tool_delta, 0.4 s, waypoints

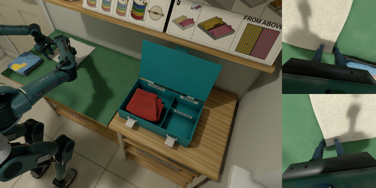R -447 899 867, 3 100 5, 44 -5 89, 35. L -625 900 964, 2 100 5, -44 5 -89, 35. Base. Camera 1679, 1 82 58, 100 -1 0

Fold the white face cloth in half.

R500500507 L501500506 B500500500
